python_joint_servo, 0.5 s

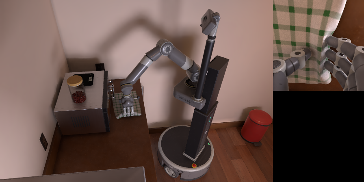R joints -50 41 12 94 -26 54 -88, 364 504 941, 0 0 -100, -77 63 0, 29, tips 0 -28 176, 30 24 178, 0 25 179, -30 24 178. Torso joints 805. Camera -479 1373 2166, 50 -58 -64, -77 -64 -1
arm.servo_j([-0.870, 0.709, 0.216, 1.641, -0.449, 0.949, -1.537])
arm.gripper.move(0.029)
arm.move_thumb(0.000, -0.028, 0.176)
arm.move_index(0.030, 0.024, 0.178)
arm.move_middle(0.000, 0.025, 0.179)
arm.move_ring(-0.030, 0.024, 0.178)
torso.move(0.805)

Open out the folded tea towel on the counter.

arm.servo_j([-0.859, 0.712, 0.218, 1.643, -0.445, 0.946, -1.547])
arm.gripper.move(0.012)
arm.move_thumb(0.000, -0.020, 0.176)
arm.move_index(0.030, 0.016, 0.178)
arm.move_middle(0.000, 0.016, 0.178)
arm.move_ring(-0.030, 0.015, 0.177)
